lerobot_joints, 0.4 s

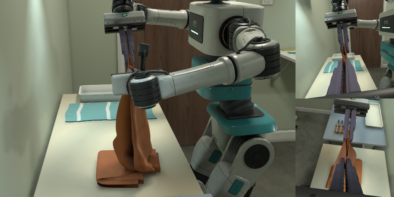R joints 95 -9 -70 69 -82 71 -10, 416 263 1103, -5 64 -76, 100 0 -6, 5. L joints 87 80 -97 70 -4 98 -97, 417 356 1089, 1 -100 -9, -100 -2 6, 5. Torso joints 344. Base. Camera 512 1385 1344, -13 -94 -30, -99 13 0
{"right_j1.pos": 94.8, "right_j2.pos": -8.7, "right_j3.pos": -70.0, "right_j4.pos": 69.3, "right_j5.pos": -81.6, "right_j6.pos": 70.9, "right_j7.pos": -10.4, "right_grip.pos": 4, "left_j1.pos": 86.6, "left_j2.pos": 79.5, "left_j3.pos": -96.6, "left_j4.pos": 69.8, "left_j5.pos": -3.8, "left_j6.pos": 98.1, "left_j7.pos": -96.8, "left_grip.pos": 4, "t1.pos": 343.5, "forward.pos": 0.0, "left.pos": 0.0, "turn_left.pos": 0.0}

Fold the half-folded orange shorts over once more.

{"right_j1.pos": 91.3, "right_j2.pos": -8.6, "right_j3.pos": -69.8, "right_j4.pos": 64.0, "right_j5.pos": -80.6, "right_j6.pos": 70.0, "right_j7.pos": -16.5, "right_grip.pos": 2, "left_j1.pos": 86.4, "left_j2.pos": 74.9, "left_j3.pos": -96.5, "left_j4.pos": 64.4, "left_j5.pos": -6.8, "left_j6.pos": 97.6, "left_j7.pos": -94.8, "left_grip.pos": 0, "t1.pos": 343.6, "forward.pos": -0.1, "left.pos": 0.0, "turn_left.pos": 0.0}
